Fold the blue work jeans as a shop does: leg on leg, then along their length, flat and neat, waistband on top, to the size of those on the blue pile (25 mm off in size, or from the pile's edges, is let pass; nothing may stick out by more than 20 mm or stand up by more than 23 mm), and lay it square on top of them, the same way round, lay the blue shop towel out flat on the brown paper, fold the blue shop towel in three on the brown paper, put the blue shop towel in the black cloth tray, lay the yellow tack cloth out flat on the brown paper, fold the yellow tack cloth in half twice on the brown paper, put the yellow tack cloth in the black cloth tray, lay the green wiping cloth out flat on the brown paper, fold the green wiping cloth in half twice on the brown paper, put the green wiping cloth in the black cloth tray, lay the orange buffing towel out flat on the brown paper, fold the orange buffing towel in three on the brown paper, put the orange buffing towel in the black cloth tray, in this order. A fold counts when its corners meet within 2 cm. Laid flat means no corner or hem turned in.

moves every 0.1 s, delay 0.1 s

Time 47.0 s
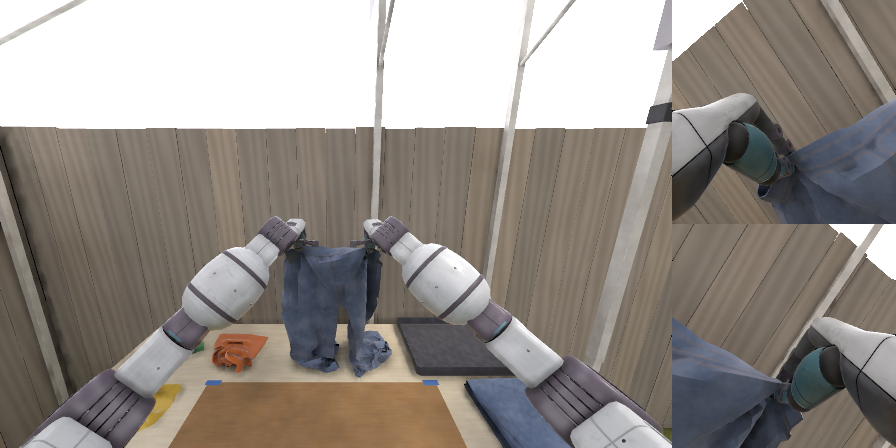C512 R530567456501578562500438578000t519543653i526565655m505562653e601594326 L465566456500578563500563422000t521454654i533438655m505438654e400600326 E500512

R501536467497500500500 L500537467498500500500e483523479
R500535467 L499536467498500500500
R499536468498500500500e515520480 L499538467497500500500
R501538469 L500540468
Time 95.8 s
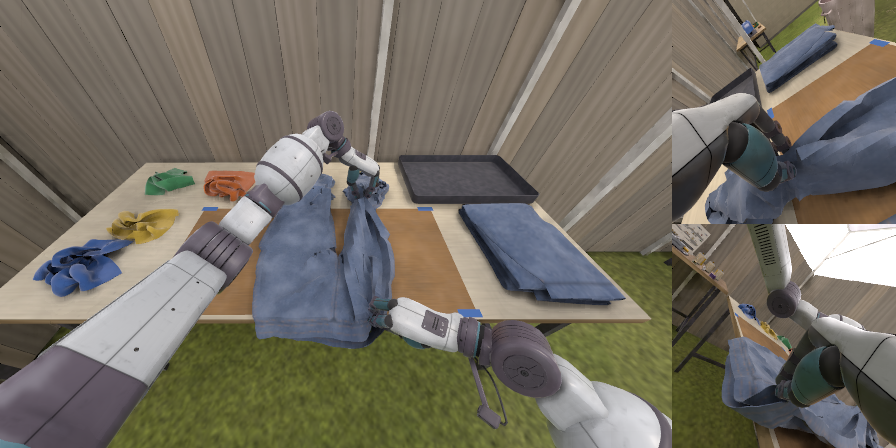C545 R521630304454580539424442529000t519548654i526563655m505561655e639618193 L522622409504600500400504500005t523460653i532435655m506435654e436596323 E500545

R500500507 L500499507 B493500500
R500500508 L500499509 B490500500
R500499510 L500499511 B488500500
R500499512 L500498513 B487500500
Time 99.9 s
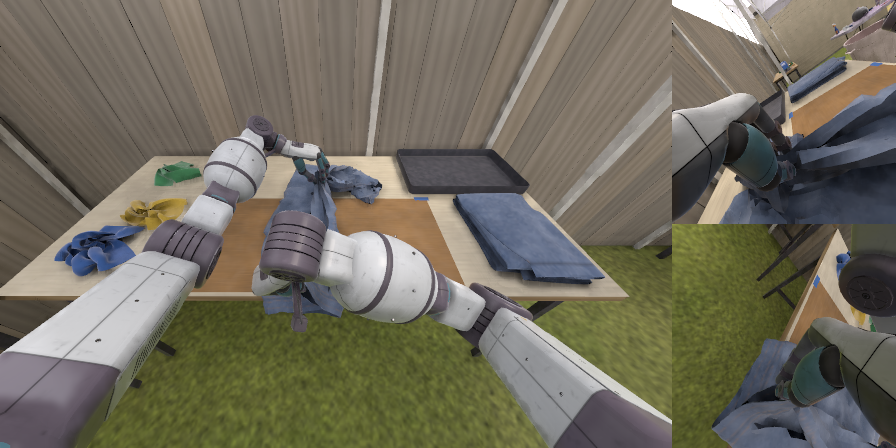C545 R473625320535588532406532515000t519548654i526563655m505561655e577619303 L482619429538592502408538494005t522460653i532435655m506435655e422593322 E500545

R474516500499499492500e476472526 L475520501501498492500t502472490
R477516499499499493500e478476520 L475521501501497492500i497519492
R481517500499498494500e480478517 L477522502501497492500
R482518500499498495500e482479516 L478525501501497492500
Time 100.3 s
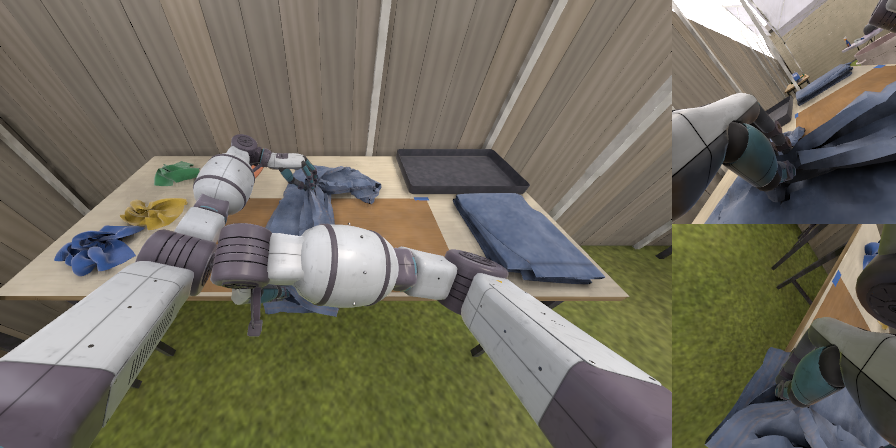C545 R462633320547582532412545513000t519548654i526563655m505561655e566606316 L472628430550586505414550492005t522459653i532434655m506435655e419597319 E500545

R483518500499498495500e480484512 L478524502501497491500m501510495
R486514500499498496500 L481520502501498493500
R492507499499499498500 L491509501501499497500
hold
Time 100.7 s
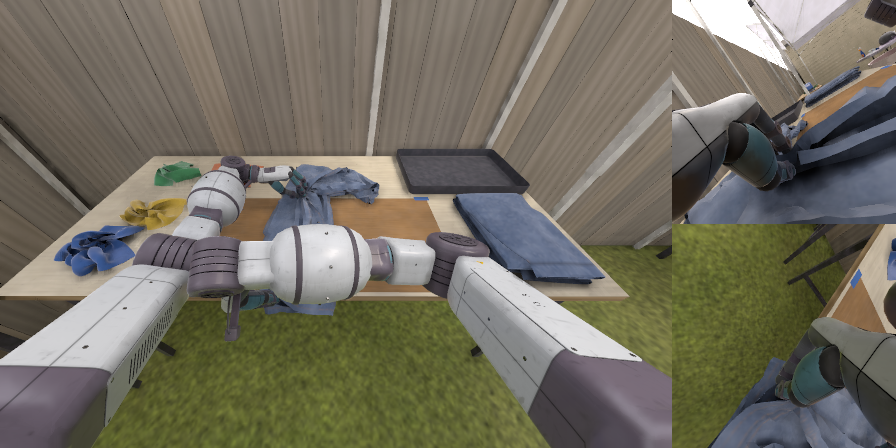C545 R455640320553578533416553510000t519548654i526563655m505561655e558600321 L463637431561579508422561489005t522459653i531434655m506434655e418597319 E500545

hold
L500500500
L499501500
hold
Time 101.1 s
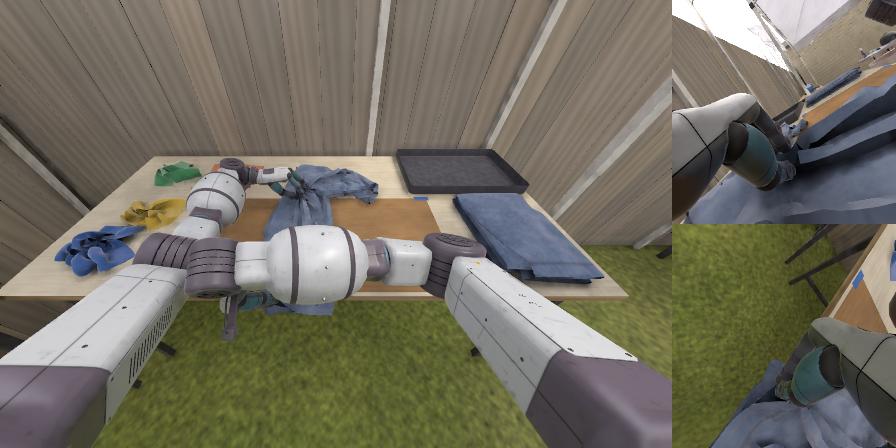C545 R455640320553578532416553509000t519548654i526563655m505561655e557600321 L463638431561579509422561489005t522459653i531434655m506434655e417597319 E500545

hold
hold
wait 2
Lt502478493i498513495m500505497
Lt500497498i498492500m499489499
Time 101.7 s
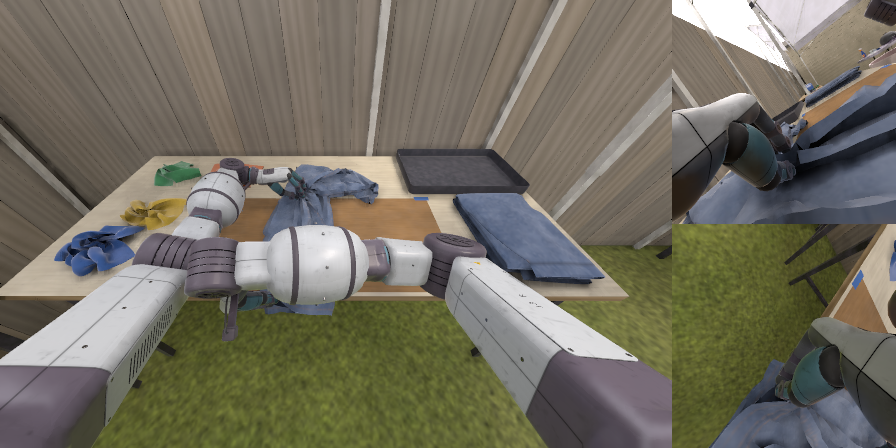C545 R455640320553578532416553509000t519548654i526563655m505561655e557600321 L463638431561579509422561489005t522459653i531434655m506434655e418597319 E500545

Lt500514500i499478500m500481500
Lt500520500i499478500m500475500
Lt500522500i499481498m500480499
Lt500511500i500488499m500489499
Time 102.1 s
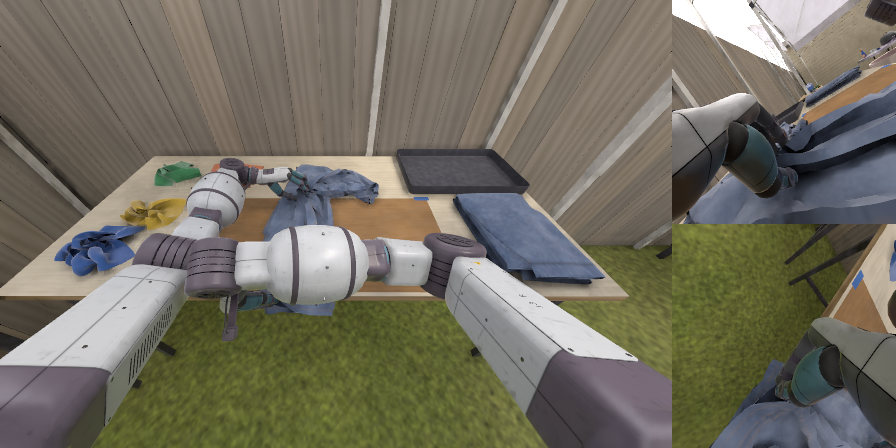C545 R455640320553578532416553509000t519548654i526563655m505561655e557600321 L463638431561579509422561489039t522473653i530414655m506412655e418597319 E500545

Lt500503500i500494499
hold
Lt500498500m500501500
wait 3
L491491500
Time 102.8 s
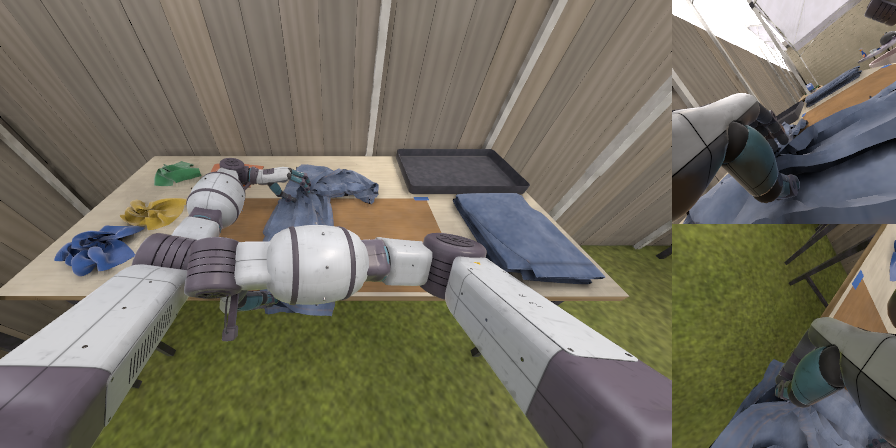C545 R455640320553578532416553509000t519548654i526563655m505561655e557600321 L463638431561579509422561489051t522478653i530406654m506406654e418597319 E500545

L482481499499500501500
L478477499499500502500
R500500500 L478478498500500503500
L477478493499498505500
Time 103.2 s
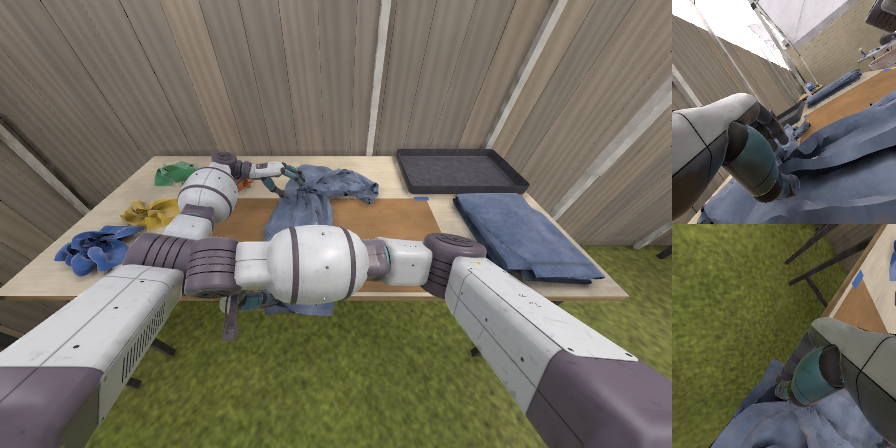C545 R455640320553578532416553509000t519548654i526563655m505561655e557600321 L457631431559580508421560489051t522478653i530406654m506407654e413596319 E500545

L474478488497496508500e468511481
L472479483497495510500
L471478481497494510500
L472479479496494511500
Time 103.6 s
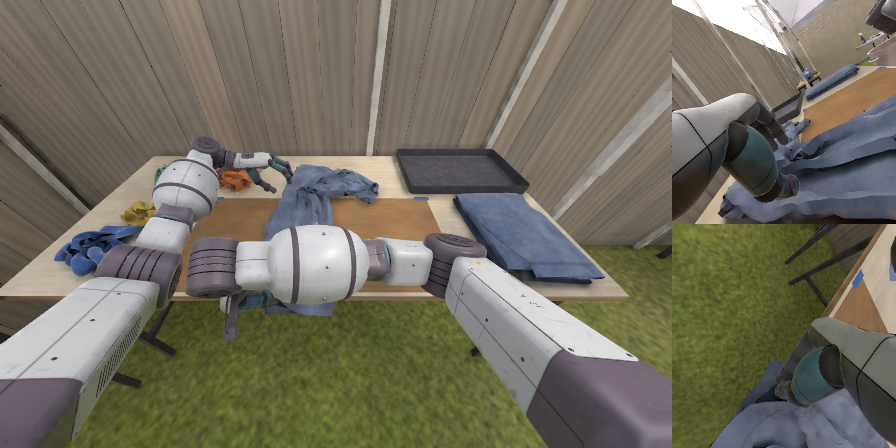C545 R455640320553579532416553509000t519548654i526563655m505561655e557600320 L445622426549587509415549483051t522478653i530406654m506407654e401600312 E500545

L473478479496494511500
L472478480496494511500
L471478481496494511500
L471478481497493511500
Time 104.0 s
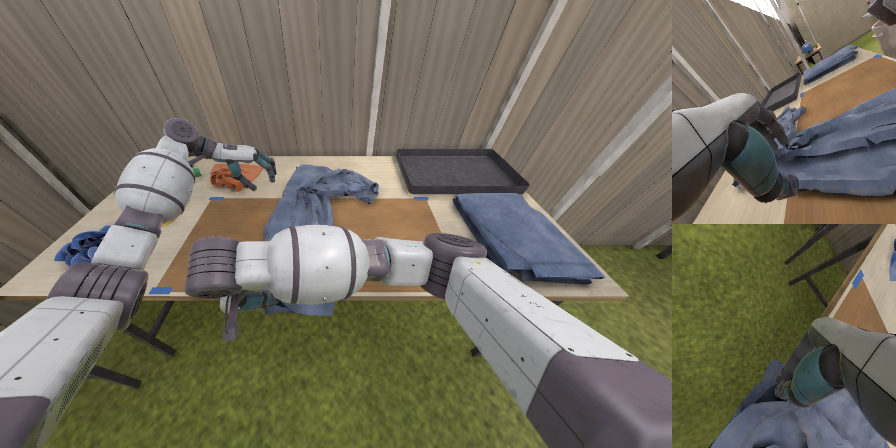C545 R455640320553579532416553509000t519548654i526563655m505561655e557600320 L432613417532594508410533472051t522478653i530406654m506407654e386600303 E500545

L472479480497493511500
L472479480496494512500
L474480482496495511500
L484487489497496506500
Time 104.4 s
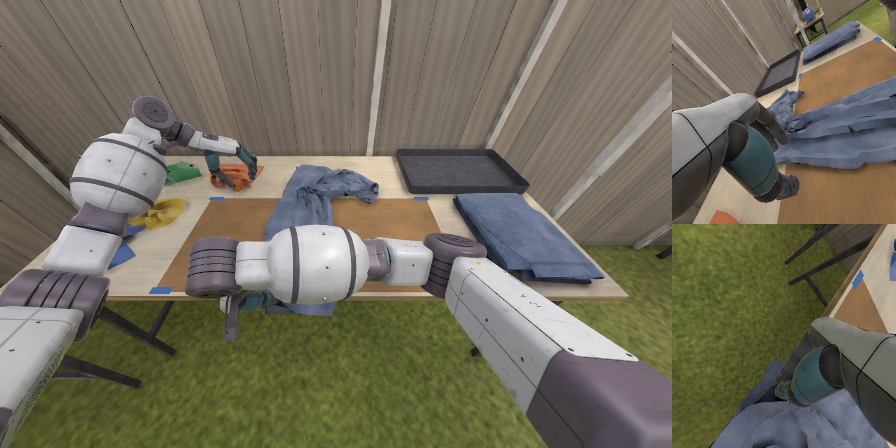C545 R455640320553578532416553509000t519548654i526563655m505561655e557600321 L419604408514599506409515461051t522478653i530406654m506407654e375596297 E500545

L494496497
hold
L501500501
hold
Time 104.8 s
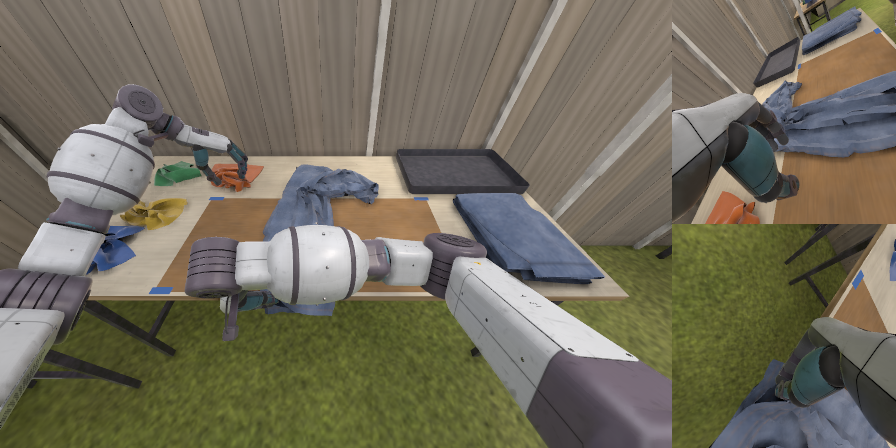C545 R455640320553578532416553509000t519548654i526563655m505561655e557600321 L414601405508600504410509458051t522478653i530406654m506407654e371593295 E500545

hold
hold
L500500500
hold
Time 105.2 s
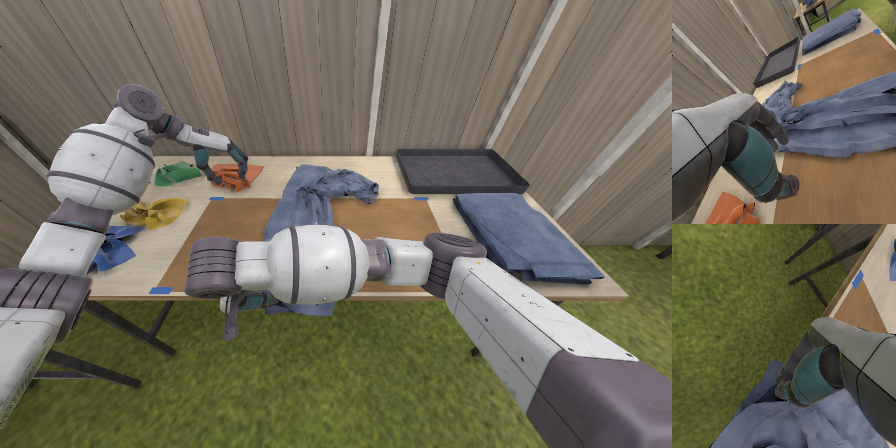C545 R455640320553578532416553509000t519548654i526563655m505561655e557600321 L414600405508600504410509458051t522478653i530406654m506407654e371593296 E500545

hold
L519504500500504501500
L537509501500507502500
L546512502499508502500
L544511502499507502500
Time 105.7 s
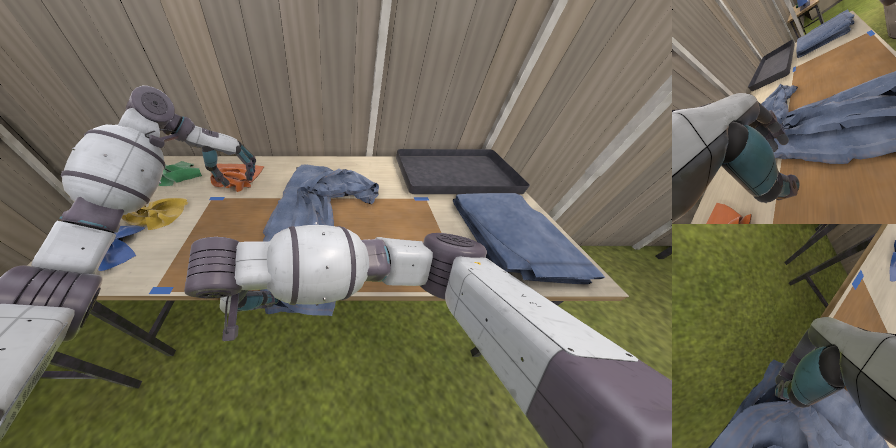C545 R455640320553578532416553509000t519548654i526563655m505561655e558600321 L422602406507600503408508463051t522478653i530406654m506407654e375595298 E500545

L543512502500507502500
L543511501500508502500
L544511500499508502500
L545511501499507502500e521501513
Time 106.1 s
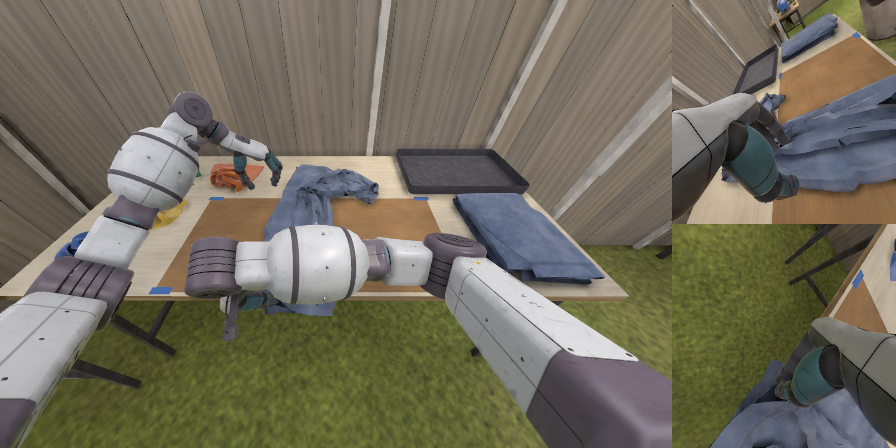C545 R455640320553578532416553509000t519548654i526563655m505561655e557600321 L441607406504600502404504474051t522478653i530406654m506407654e384597304 E500545

L545511501500507501500
L544511501500508501500
L543511501500508501500
L540510501500507502500
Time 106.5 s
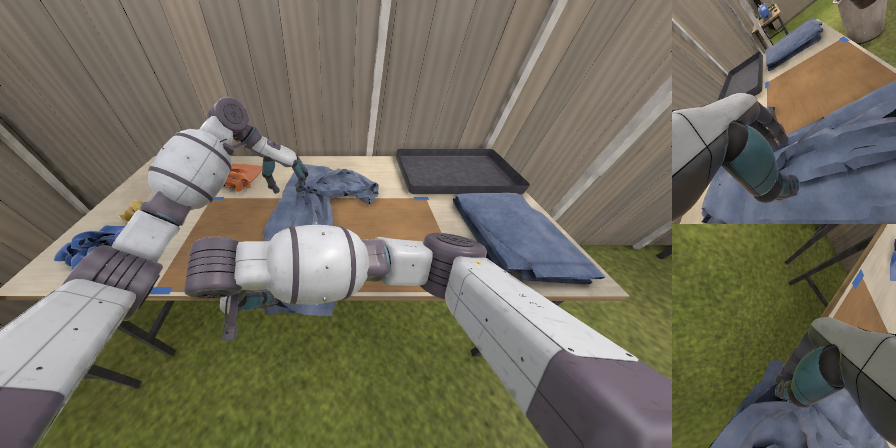C545 R455640320553578532416553509000t519548654i526563655m505561655e557600321 L461612406501600500401501485051t522478653i530406654m506407654e395597310 E500545

L525506500500504501500
L509502500
hold
hold
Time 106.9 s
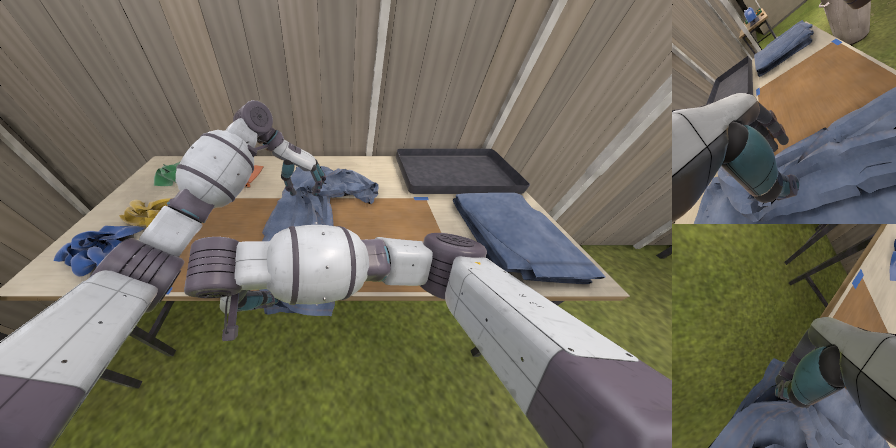C545 R455640320553578532416553509000t519548654i526563655m505561655e557600320 L472615406499600500400499492051t522478653i530406654m506407654e402598313 E500545

hold
L500500500
hold
L500501500
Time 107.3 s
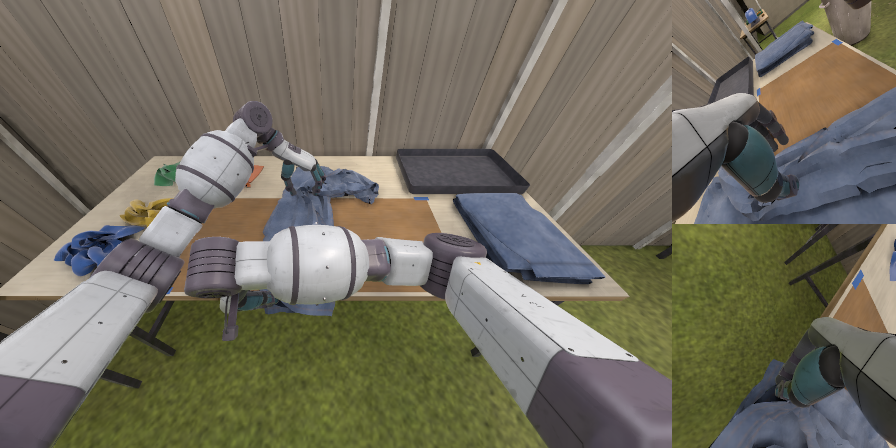C545 R455640320553578532416553509000t519548654i526563655m505561655e557600320 L472615406500600500400500491051t522478653i530406654m506407654e402598313 E500545

hold
hold
hold
L505510494500503500500t500498500i500502500m500502500
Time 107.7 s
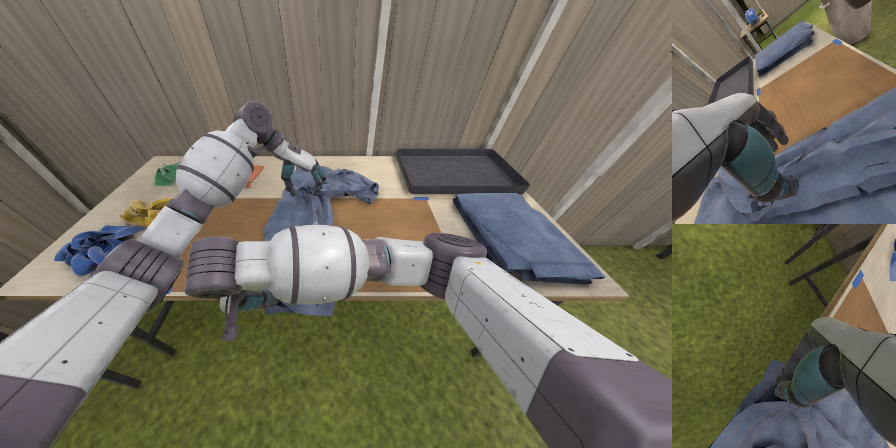C545 R455640320553578532416553509000t519548654i526563655m505561655e557600321 L472615406500600500400500491051t522478653i530406654m506407654e402598313 E500545

L510521489500505500500i500501500m500500501
L512527486500506500500t500493500i500504500m500502500
L511525487500505500500t500499500i500501500m500501500
L508525491499503500500t500497500i500502500m500502500
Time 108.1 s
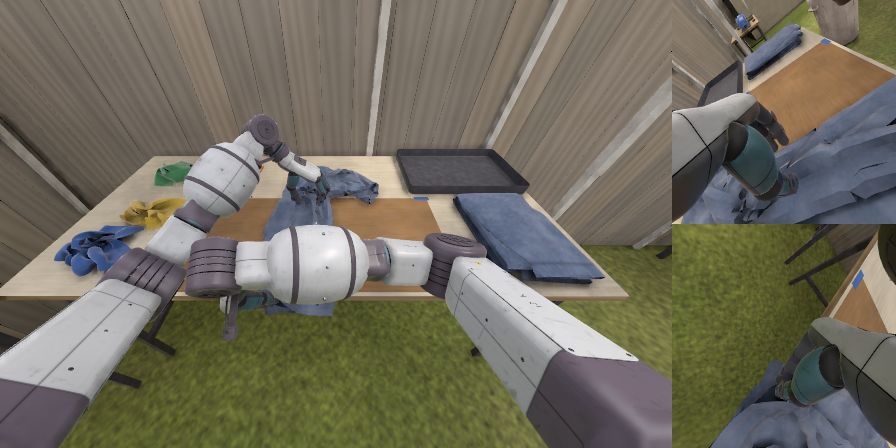C545 R455640320553578532416553509000t519548654i526563655m505561655e557600320 L476624402500600500400500499046t522474653i530408654m506408654e403602311 E500545

L504523496t500502500
L501522499500500500500
L500520500
L500512500m500499500
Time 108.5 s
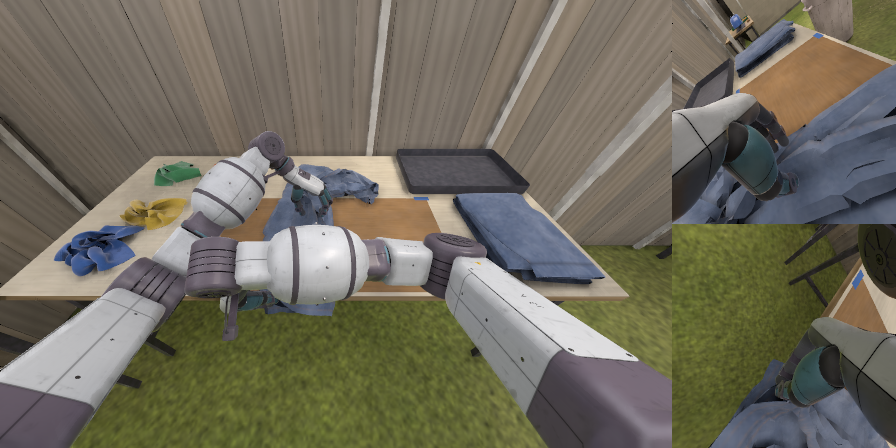C545 R455640320553578532416553509000t519548654i526563655m505561655e557600321 L478634400500600500400500500045t522475653i530409654m506409655e404607308 E500545

hold
hold
Lt500499500m500502500
Lt500496500i500504500m500505500
Lm500505500
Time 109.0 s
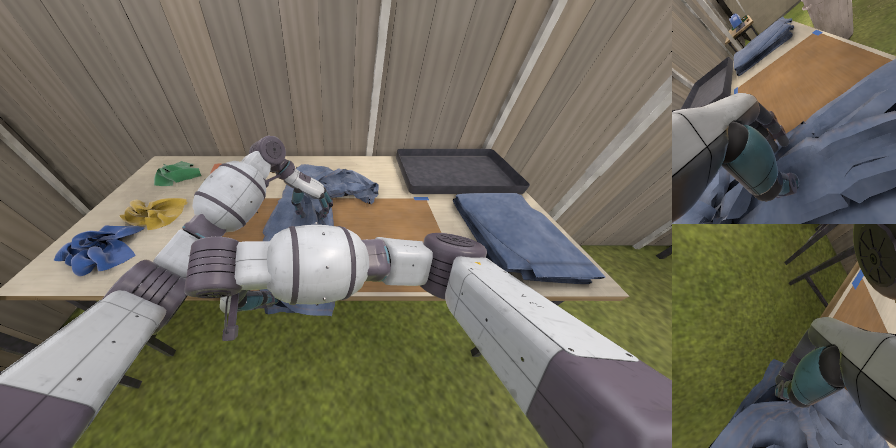C545 R455640320553578532416553509000t519548654i526563655m505561655e557600321 L478636400500600500400500500046t522475653i530409654m506409655e404608308 E500545

Lt500496500m500505500
Lt500497500i500503500m500505500
Lt500497500i500503500m500505500
Lt500497500i500503500m500505500
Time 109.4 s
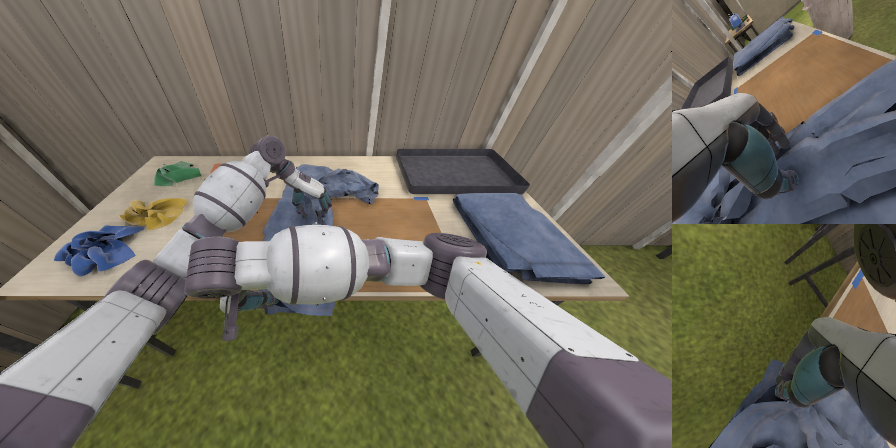C545 R455640320553578532416553509000t519548654i526563655m505561655e557600321 L478636400500600500400500500036t522471653i530413654m506415655e404608308 E500545

Lt500497500i500503500m500505500
Lt499497500i500503500m500505500
Lt499496500i500503500m500505500
Li500503500m500505500
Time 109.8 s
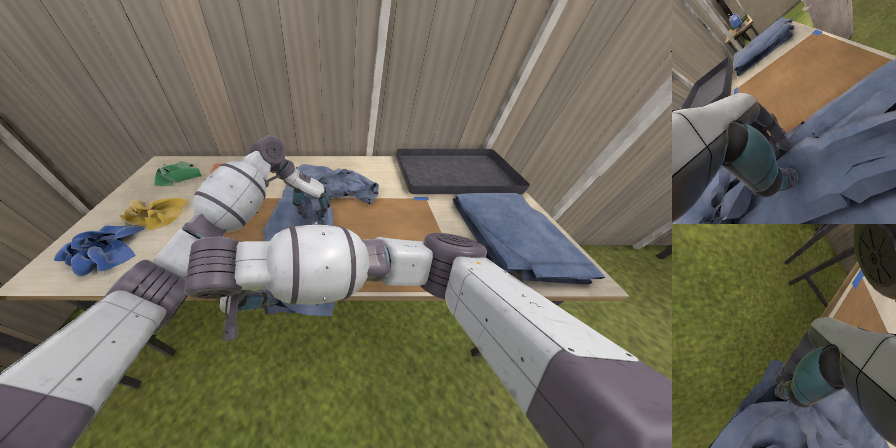C545 R455640320553578532416553509000t519548654i526563655m505561655e557600321 L478636400500600500400500500028t522468653i530417654m506421655e404608308 E500545

Lt500496500i500503500m500505500
Lt500496501i500503501m500505500
Li500503501m500505500
Lt500495500i500504500m500505500
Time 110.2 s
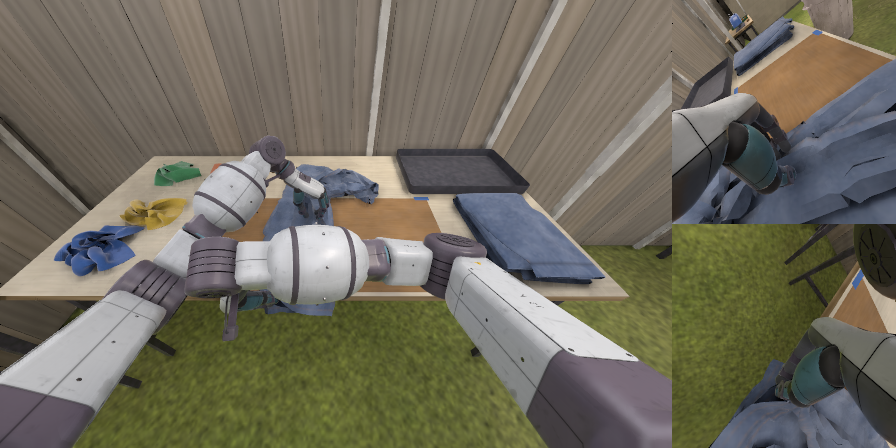C545 R455640320553578532416553509000t519548654i526563655m505561655e557600321 L478636400500600500400500500019t521463653i530421654m506427655e404608308 E500545

Lt500493500i500506500m500505500
Lt500493500i500506500m500506500
Lt500494500i500506500m500506500
Lt500494500i500507500m500506500
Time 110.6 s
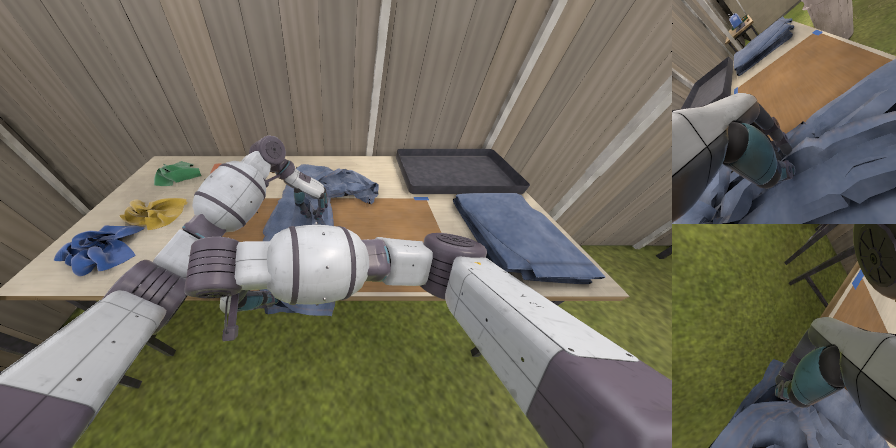C545 R455640320553578532416553509000t519548654i526563655m505561655e557600321 L478636400500600500400500500006t521457654i530427655m506433655e404608308 E500545

Lt500494499i500507499
Lt500493499i500507499
Lt500492499i500507499m500502499
Lt500497499
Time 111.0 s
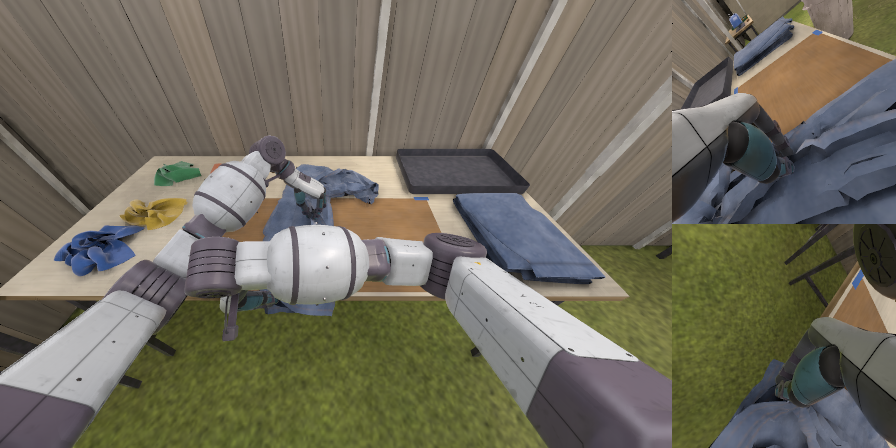C545 R455640320553578532416553509000t519548654i526563655m505561655e557600321 L478636400500600500400500500000t521453654i530433655m506438656e404608308 E500545

Lt500491497i500506498m500504498
Lt502480493i499512495m500507496
Lt503470489i499517492m501509495
Lt503469488i499519492m501509495
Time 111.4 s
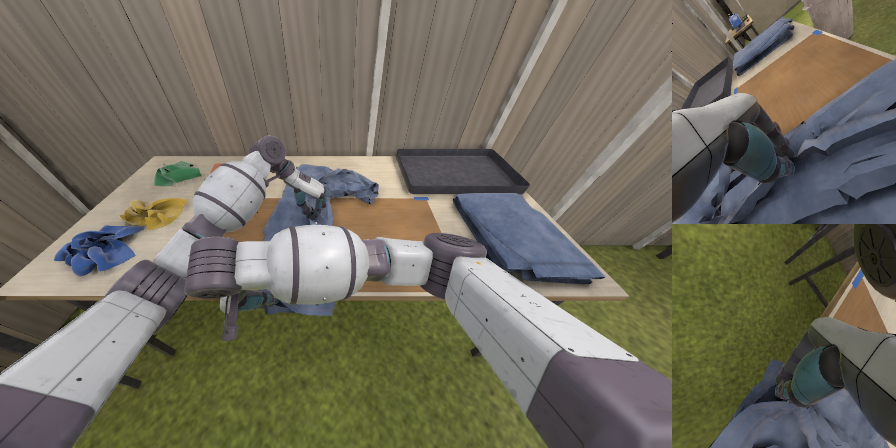C545 R455640320553578532416553509000t519548654i526563655m505561655e557600321 L478636400500600500400500500000t522453654i530434655m505439655e404608308 E500545

hold
L499496500500500499500m501509495
L494485499500500497500
L490476499500500495500
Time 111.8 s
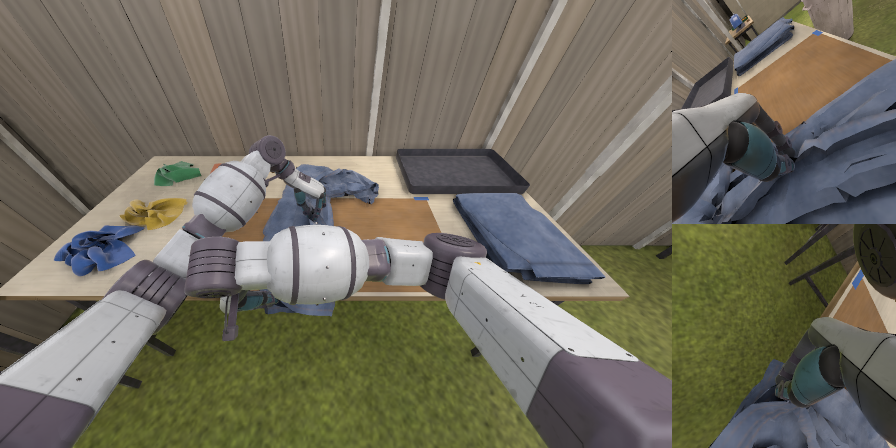C545 R455640320553578532416553509000t519548654i526563655m505561655e557600320 L477636400500600500400500500000t523451654i533434656m505440654e404608308 E500545

L488474500500500495500
L486477500500500494500
L480484500500499491500
L474491500500499489500
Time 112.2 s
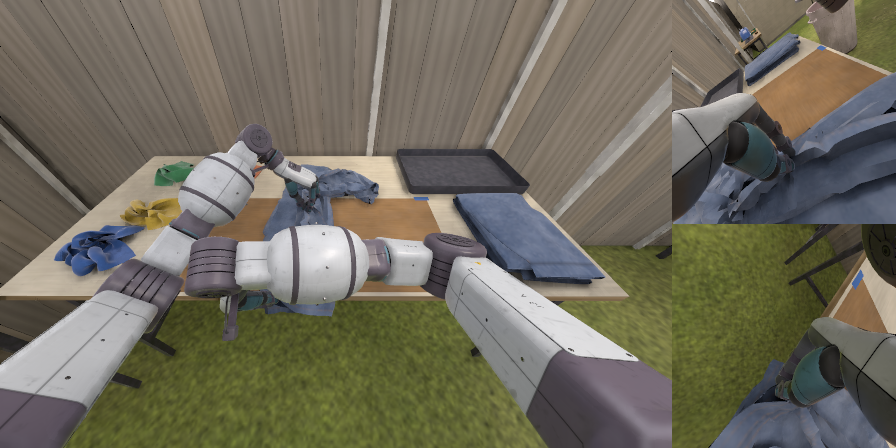C545 R455640320553578532416553509000t519548654i526563655m505561655e557600321 L473625400508600500400508500000t523451654i533434656m506440654e400606307 E500545

L470494500500498488500
L470495500500498488500
L471500499500498489500
L474505499500498490500
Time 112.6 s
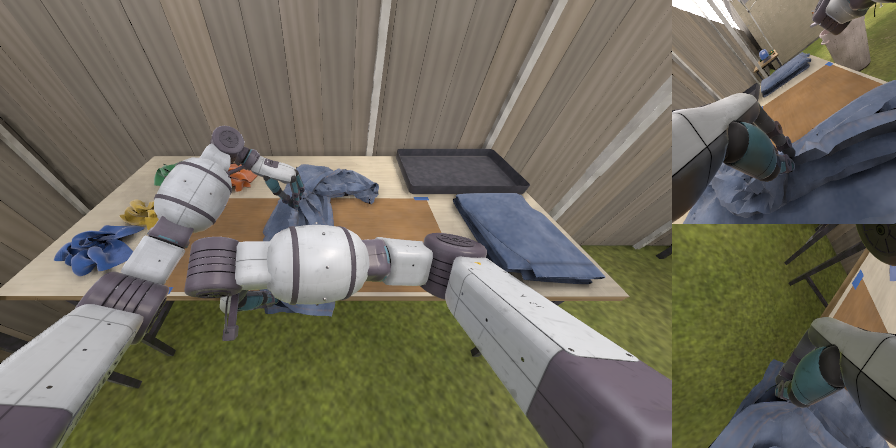C545 R455640320553578532416553509000t519548654i526563655m505561655e557600321 L461621400526597501403526498000t523451654i533434656m506440654e394609301 E500545

L476513499500498490500
L477518499500498490500e492509486
L478521499501498491500
L478520499501498491500
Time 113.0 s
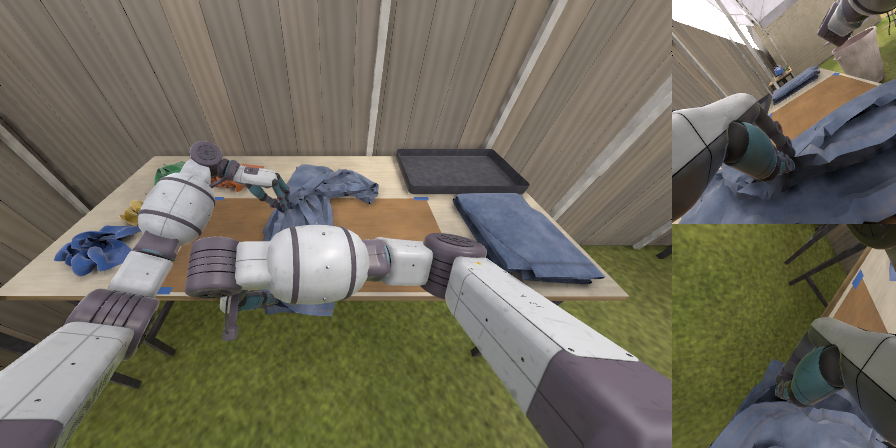C545 R455640320553579532416553509000t519548654i526563655m505561655e557600320 L451626399540591502409541495000t523451654i533434656m506440654e390613295 E500545

L478520498500498491500
L481516499500499493500
L490509500500499496500
hold
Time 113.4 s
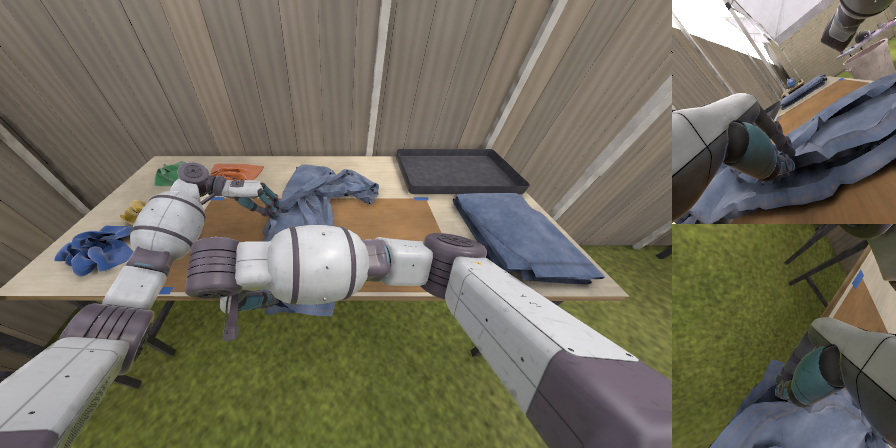C545 R455640320553578532416553509000t519548654i526563655m505561655e557600321 L442634399552585504415552493000t523451654i533434656m506440654e389617291 E500545

hold
hold
hold
hold
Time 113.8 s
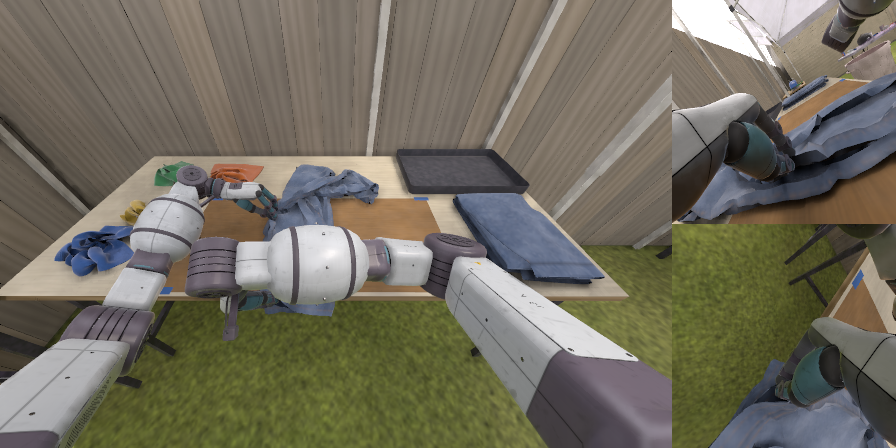C545 R455640320553578532416553509000t519548654i526563655m505561655e557600321 L442635399553585504416553492000t523451654i533434656m506440654e389618290 E500545

hold
L494501499
L487502499501500499500
L483502499
L483503499500500498500
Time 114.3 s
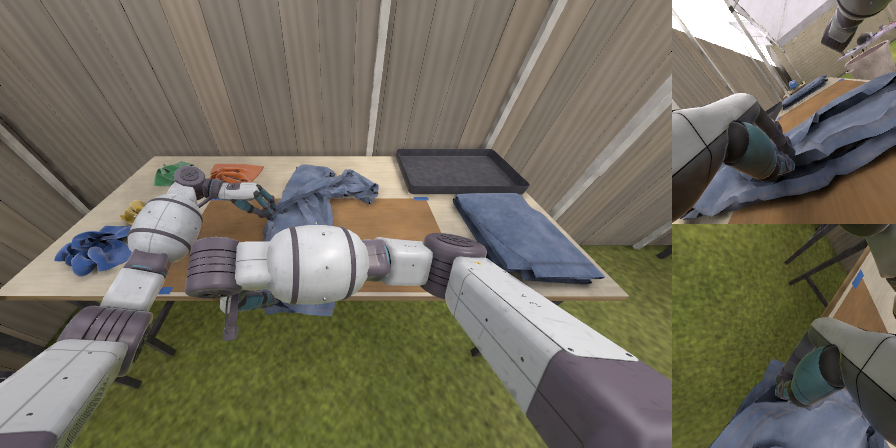C545 R455640320553578532416553509000t519548654i526563655m505561655e557600321 L439635399553584505416554493000t523451654i533434656m506440654e388617290 E500545

L484503499
L486503499500500499500
L491501499
hold
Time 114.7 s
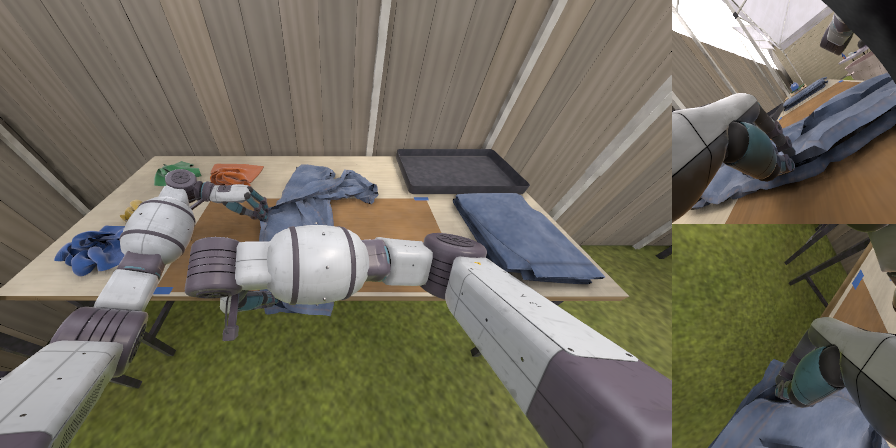C545 R455640320553578532416553509000t519548654i526563655m505561655e557600321 L432636399555583505417556493000t523451654i533434656m506440654e387617289 E500545

hold
hold
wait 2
Lt501479491i497513494m501502497
Lt499499497i498497498m500488500
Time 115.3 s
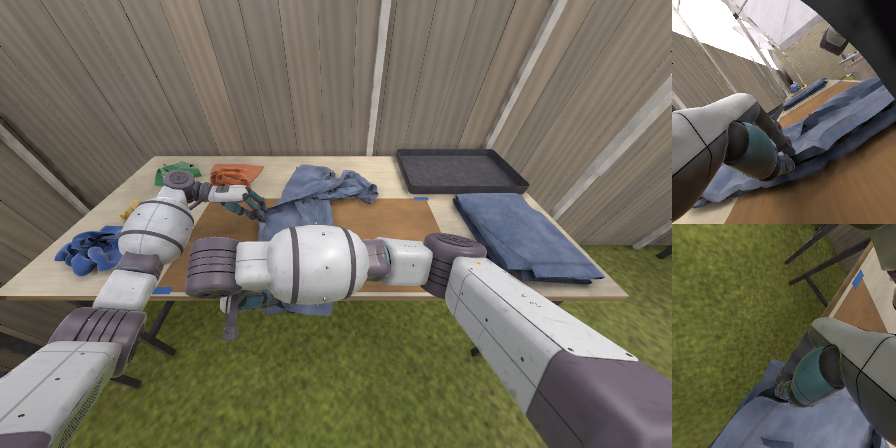C545 R455640320553578532416553509000t519548654i526563655m505561655e557600321 L432636398555583505417556493000t523451654i533434656m506440654e386617289 E500545

Lt499516499i499484499m500479500
Lt499520500i498484500
Lt500520501i498483500m500485500
L500500500t500509500i499493500m500492500
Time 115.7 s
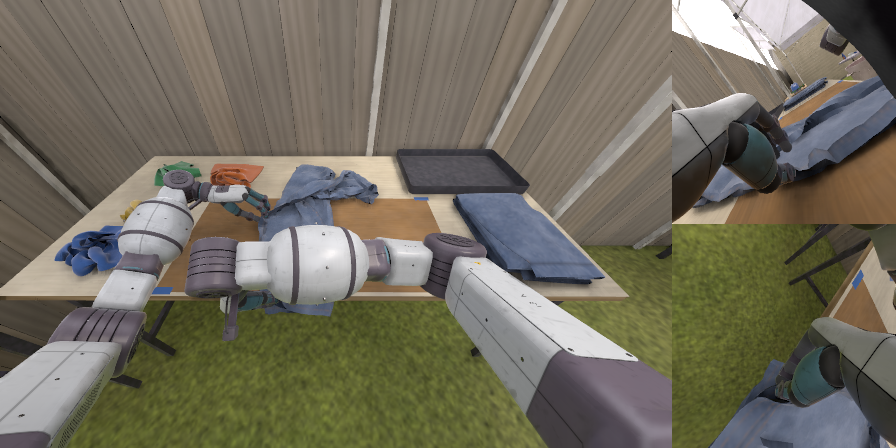C545 R455640320553578532416553509000t519548654i526563655m505561655e557600321 L432636398555583505417556493025t521465653i531419655m506420654e386617289 E500545

Lt500502500
hold
hold
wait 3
L493492500
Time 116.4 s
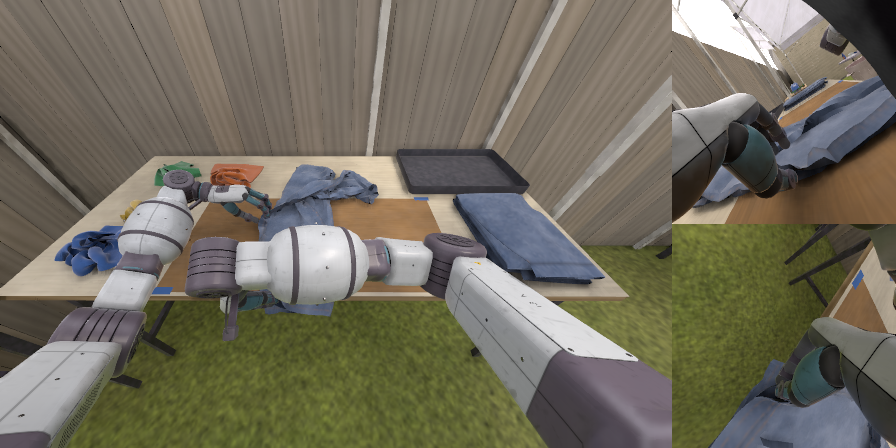C545 R455640320553578532416553509000t519548654i526563655m505561655e557600321 L432636398555583505417556493035t521470653i530414655m506414654e386617289 E500545

L486485501
L483481501
L483482499
L482480496499499502500
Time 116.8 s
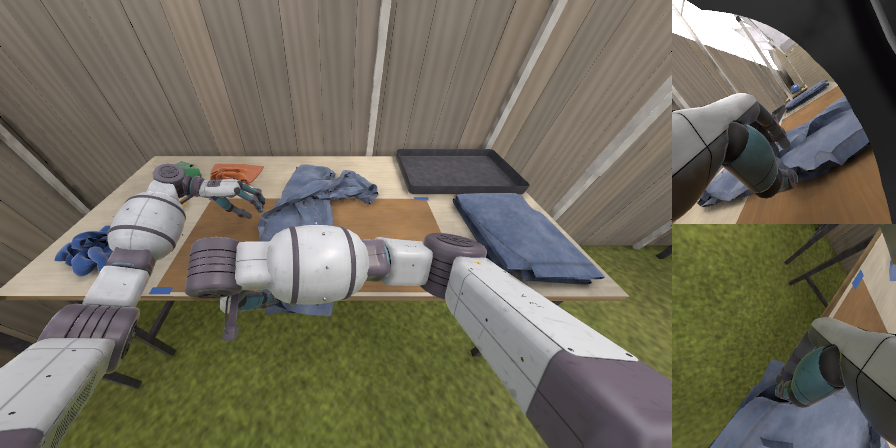C545 R455640320553578532416553509000t519548654i526563655m505561655e557600321 L426630399555583505417556493035t521470653i530414655m506414654e384614290 E500545

L482479492498497504500
L481477486498495508500
L478475480498494511500
L477473477498493511500e467489475
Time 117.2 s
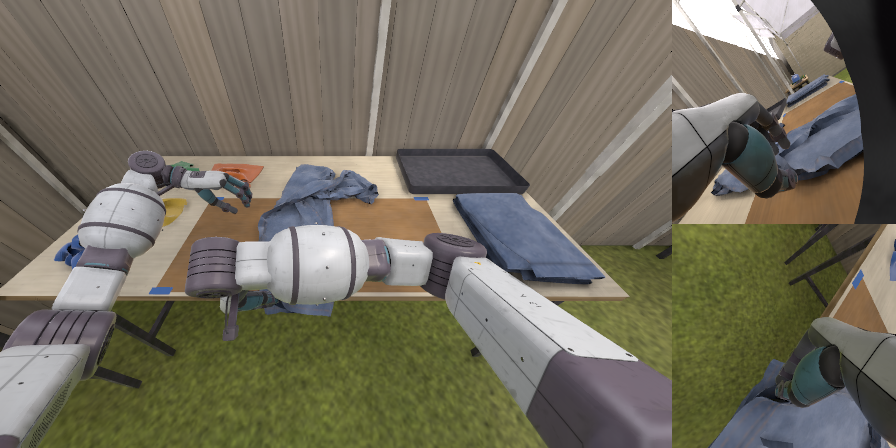C545 R455640320553578532416553509000t519548654i526563655m505561655e557600320 L417621394547588506413547487035t521470653i530414655m506414654e377611286 E500545

L478474478497492511500
L478475479497492512500
L478476479497493512500
L478475479497493511500
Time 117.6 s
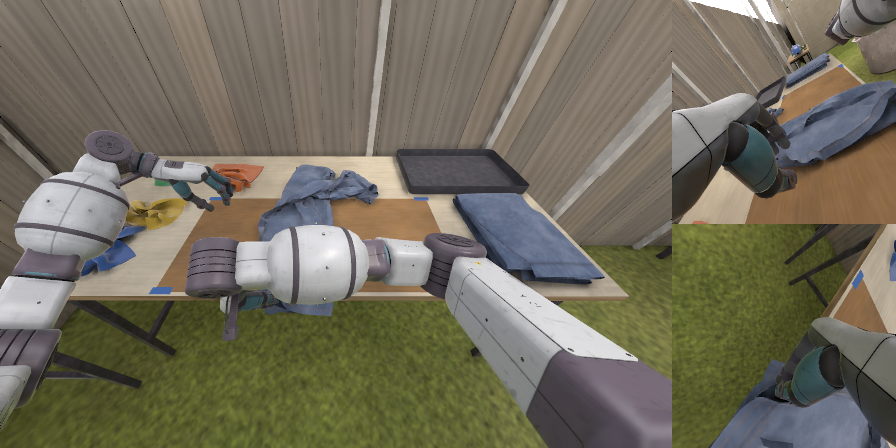C545 R455640320553578532416553509000t519548654i526563655m505561655e557600321 L407610385529595507408530475035t521470653i530414655m506414654e363606276 E500545

L479477481497493510500
L487486488498496507500
hold
hold
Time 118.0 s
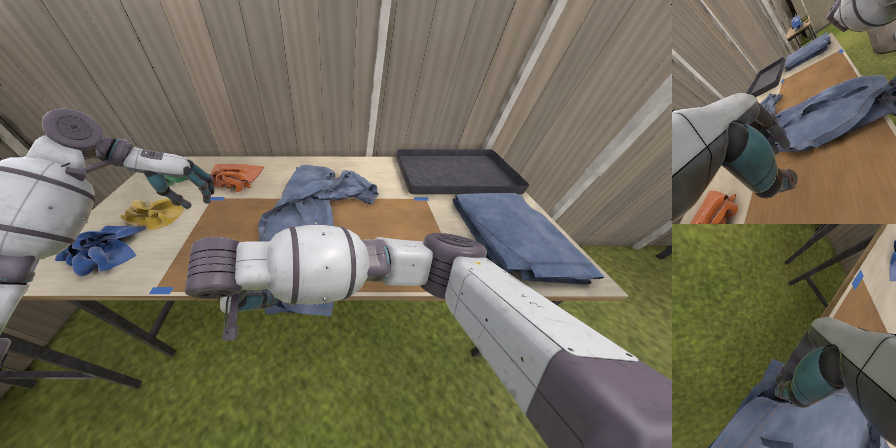C545 R455640321553578532416553509000t519548654i526563655m505561655e557600321 L399602378516599506407517466035t521470653i530414655m506414654e354598270 E500545

hold
hold
hold
L500499499
